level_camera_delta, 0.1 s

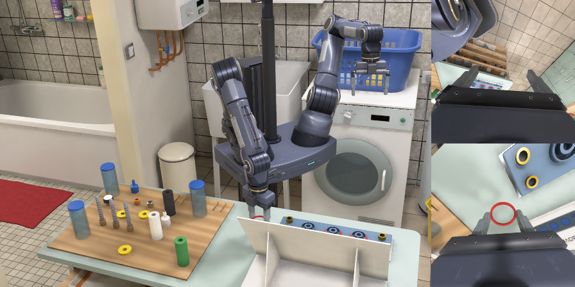R 70 1046 1397, -1 100 0, 68 0 -74, 58. L 539 772 1796, -2 98 -20, 99 0 -12, 110. Base. Camera 1125, -4 47 88, 100 8 0

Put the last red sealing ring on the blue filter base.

R553494496501504499492 L500500500500500500500 B500500500
